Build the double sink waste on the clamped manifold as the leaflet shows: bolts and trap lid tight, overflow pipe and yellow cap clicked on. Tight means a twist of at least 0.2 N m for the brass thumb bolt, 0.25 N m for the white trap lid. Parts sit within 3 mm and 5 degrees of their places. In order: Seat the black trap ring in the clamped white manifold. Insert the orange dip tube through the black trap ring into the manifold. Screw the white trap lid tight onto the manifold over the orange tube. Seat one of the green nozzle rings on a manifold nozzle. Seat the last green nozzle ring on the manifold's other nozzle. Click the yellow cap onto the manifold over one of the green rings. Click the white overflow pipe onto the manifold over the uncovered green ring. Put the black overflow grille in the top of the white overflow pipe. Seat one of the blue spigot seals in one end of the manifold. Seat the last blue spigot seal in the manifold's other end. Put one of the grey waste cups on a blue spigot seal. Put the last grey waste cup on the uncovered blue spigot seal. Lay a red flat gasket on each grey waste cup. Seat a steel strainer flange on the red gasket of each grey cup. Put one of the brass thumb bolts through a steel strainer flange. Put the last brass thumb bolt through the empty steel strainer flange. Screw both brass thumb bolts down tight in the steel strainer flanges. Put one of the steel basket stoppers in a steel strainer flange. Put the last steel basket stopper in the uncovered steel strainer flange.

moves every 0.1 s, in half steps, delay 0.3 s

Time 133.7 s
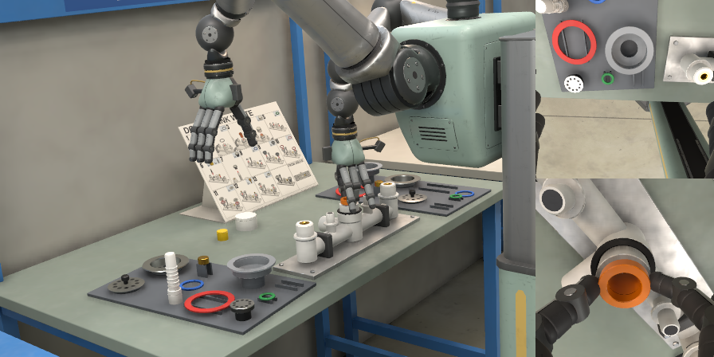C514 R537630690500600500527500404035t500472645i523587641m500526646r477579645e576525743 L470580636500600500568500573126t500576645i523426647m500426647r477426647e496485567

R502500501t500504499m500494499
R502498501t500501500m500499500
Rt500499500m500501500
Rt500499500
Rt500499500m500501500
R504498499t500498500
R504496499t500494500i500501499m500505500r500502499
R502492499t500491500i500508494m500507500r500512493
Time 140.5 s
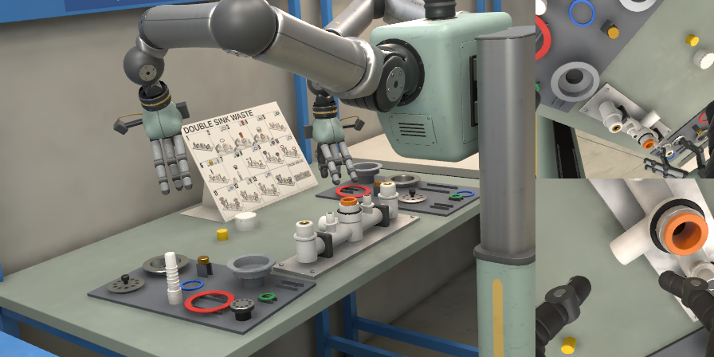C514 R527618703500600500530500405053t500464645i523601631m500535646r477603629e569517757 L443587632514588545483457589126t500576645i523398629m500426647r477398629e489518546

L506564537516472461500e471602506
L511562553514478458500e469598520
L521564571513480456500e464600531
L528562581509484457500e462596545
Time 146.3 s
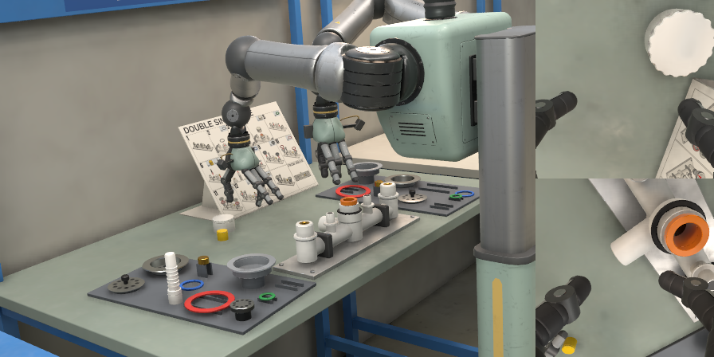C514 R527618703500600500530500405053t500464645i523601631m500535646r477603629e568516757 L471638739500600500421500561079t500551645i523397629m500454647r477397629e485538670

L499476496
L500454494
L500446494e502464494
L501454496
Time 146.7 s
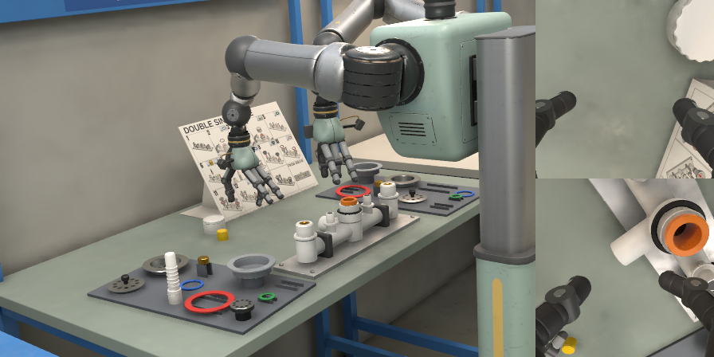C514 R527618704500600500530500405053t500464645i523601631m500535646r477603629e568516757 L471637739500600500421500561076t500548645i523397629m500454647r477397629e485537670

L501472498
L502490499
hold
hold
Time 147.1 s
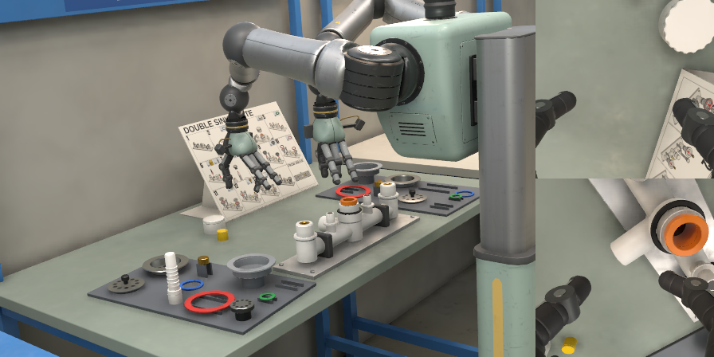C514 R527617703500600500530500405053t500464645i523601631m500535646r477603629e568516757 L471627739500600500421500561076t500548645i523397629m500454647r477397629e485531668

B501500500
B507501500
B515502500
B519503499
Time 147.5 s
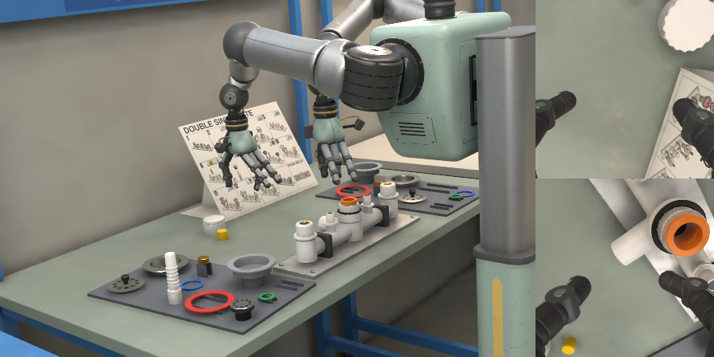C514 R527618704500600500530500405053t500464645i523601631m500535646r477603629e568516757 L471627739500600500421500561076t500548645i523397629m500454647r477397629e485531668

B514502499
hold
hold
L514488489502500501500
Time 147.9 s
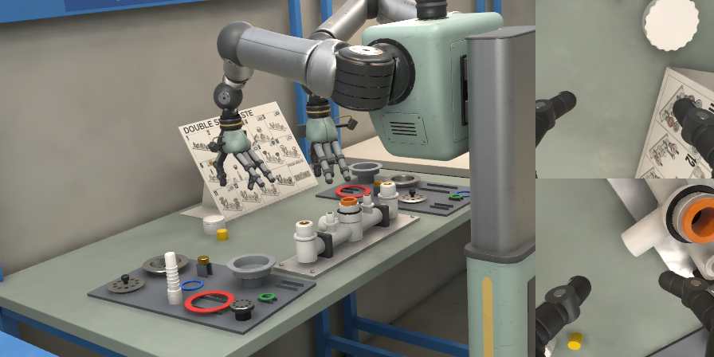C514 R521618708501600500530500405053t500464645i523601631m500535646r477603629e563517760 L465628743500600500421500561076t500548645i523397629m500454647r477397629e480531673

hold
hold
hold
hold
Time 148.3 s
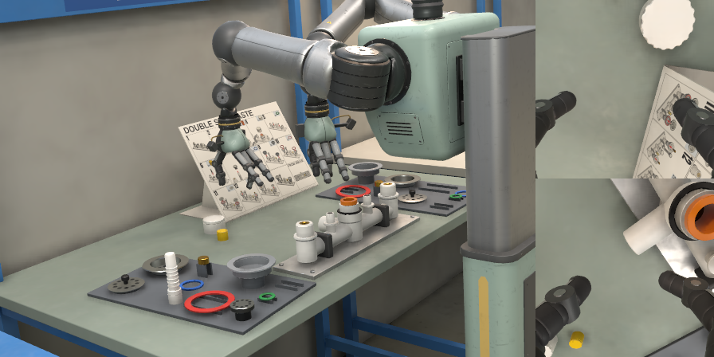C514 R523617707500600500530500405053t500464645i523601631m500535646r477603629e563516760 L467626742500600501421500561076t500548645i523397629m500454647r477397629e479530672

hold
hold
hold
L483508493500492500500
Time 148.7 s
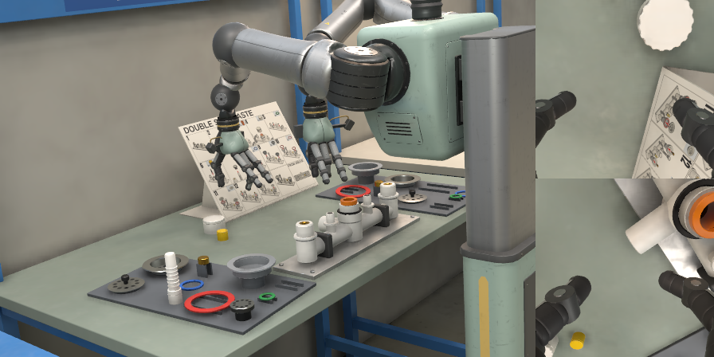C514 R521618708500600500530500405053t500464645i523601631m500535646r477603629e563516760 L465628743500600500421500561076t500548645i523397629m500454647r477397629e479531672

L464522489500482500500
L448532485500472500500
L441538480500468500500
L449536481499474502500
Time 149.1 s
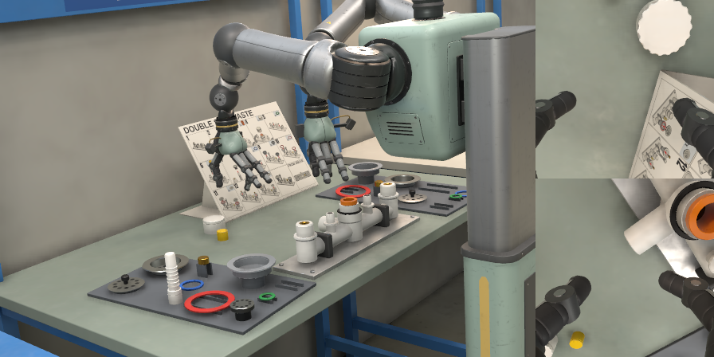C514 R522617707500600500530500405053t500464645i523601631m500535646r477603629e563516760 L462629742500600500417500556076t500548645i523397629m500454647r477397629e478533672

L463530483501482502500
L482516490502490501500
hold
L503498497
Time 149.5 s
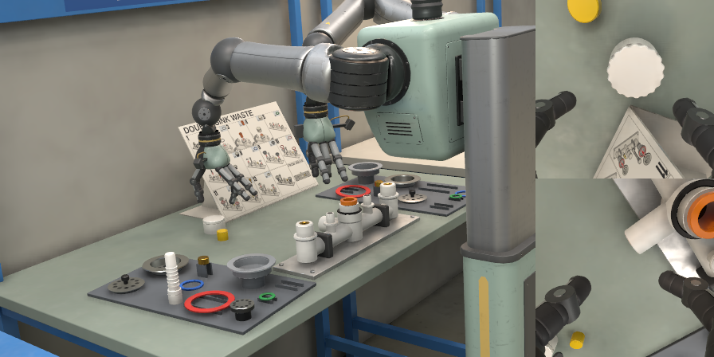C514 R522618707500600500530500405053t500464645i523601631m500535646r477603629e563516760 L450638738500600500407500538076t500548645i523397629m500454647r477397629e477540671

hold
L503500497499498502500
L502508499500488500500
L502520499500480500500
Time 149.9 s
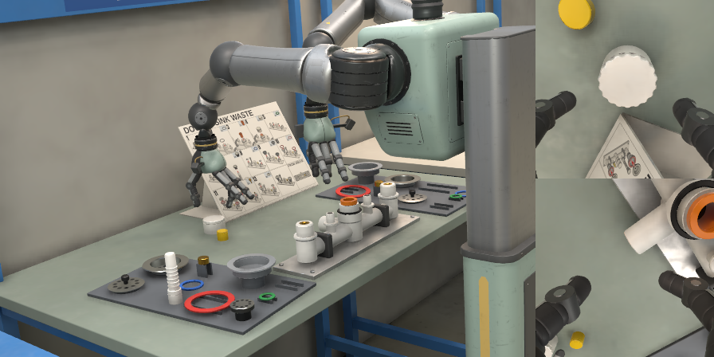C514 R522617707500600500530500405053t500464645i523601631m500535646r477603629e563516760 L450638738500600500407500537076t500548645i523397629m500454647r477397629e476541671

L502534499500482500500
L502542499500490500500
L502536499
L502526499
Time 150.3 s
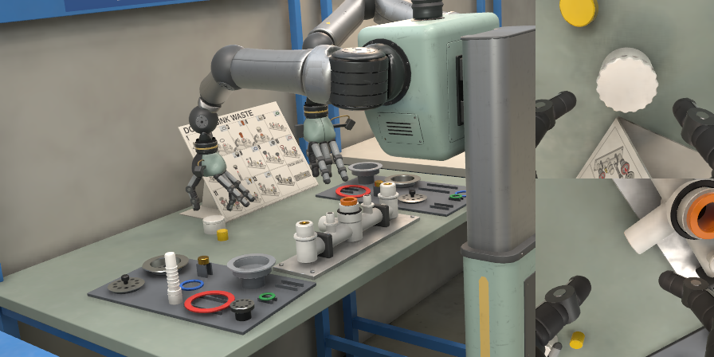C514 R522617707500600500530500405053t500464645i523601631m500535646r477603629e563516760 L450643738500600500404500526076t500548645i523397629m500454647r477397629e477545672

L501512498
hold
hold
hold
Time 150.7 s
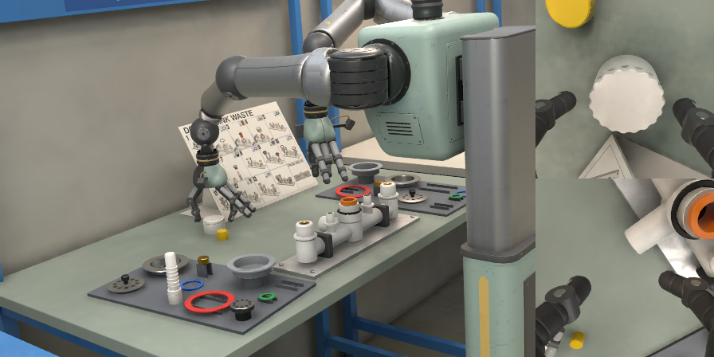C514 R522618707500600500530500405053t500464645i523601631m500535646r477603629e563516760 L450649739500600500403500525076t500548645i523397629m500454647r477397629e479550674

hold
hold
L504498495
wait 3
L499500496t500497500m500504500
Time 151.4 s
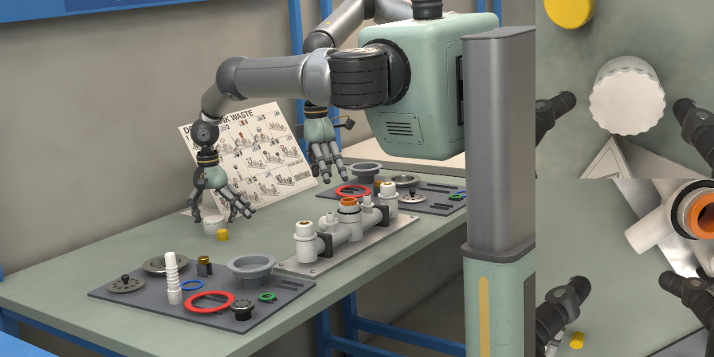C514 R522617707500600500530500405053t500464645i523601631m500535646r477603629e563516760 L450649739500600500403500525076t500548645i523397629m500454647r477397629e479550674

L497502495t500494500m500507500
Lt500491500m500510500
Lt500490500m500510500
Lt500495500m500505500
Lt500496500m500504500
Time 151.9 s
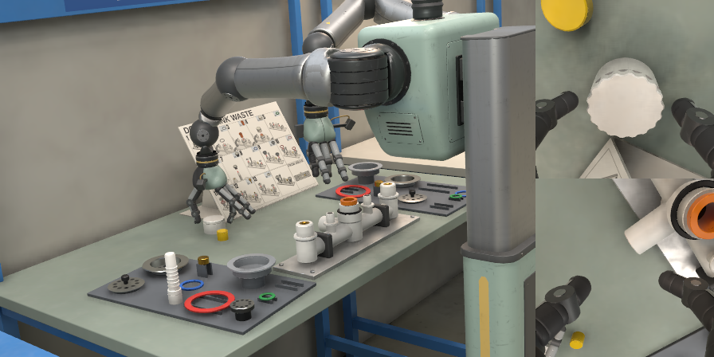C514 R522618707500600500530500405053t500464645i523601631m500535646r477603629e563516760 L449650738500600500403500525066t500544645i523397629m500460647r477397629e479550674

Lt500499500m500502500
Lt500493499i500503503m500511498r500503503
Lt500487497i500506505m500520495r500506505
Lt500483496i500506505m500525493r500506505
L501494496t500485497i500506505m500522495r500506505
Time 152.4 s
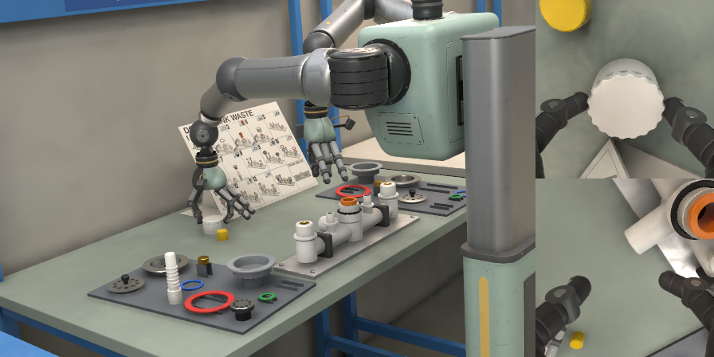C514 R522617707500600500530500405053t500464645i523601631m500535646r477603629e563516760 L449650738500600500403500525055t500538645i523397629m500466647r477397629e479550674

L503488497i500506505m500521495r500506505
L504484495t500487498i500506505m500519496r500506505
L504480495t500488498i500507505m500517496r500507505
L504476495t500489498m500516497
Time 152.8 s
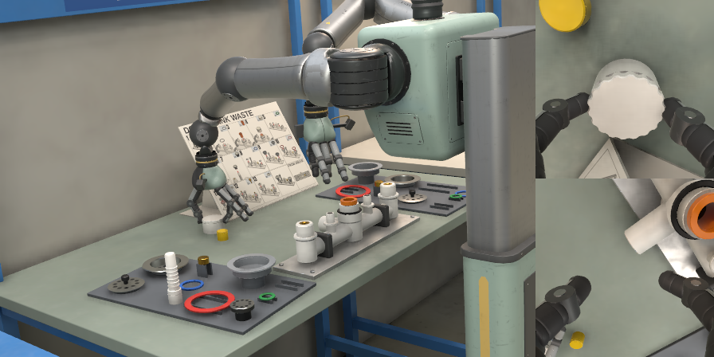C514 R522618707500600500530500405053t500464645i523601631m500535646r477603629e563516760 L449649738500600500403500525052t500537645i523404635m500467646r477404635e478549673

L501474496m500515497
L501482496t500490498i500502501r500502501
Lt500490499i500502501m500515497r500502501
L503498497i500503501r500503501
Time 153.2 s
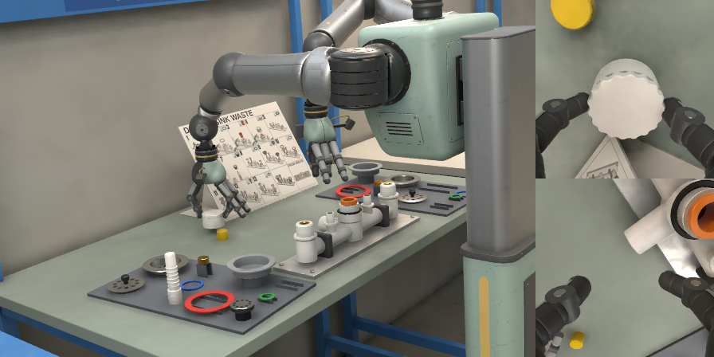C514 R522617707500600500530500405053t500464645i523601631m500535646r477603629e563516760 L449644738500600500403500525052t500537645i523411640m500467646r477411640e477546672

Li500504502r500504502
R504500501 Li500504502m500514497r500504502
R517500513 Li500505503r500505503
R533500531
R545502551
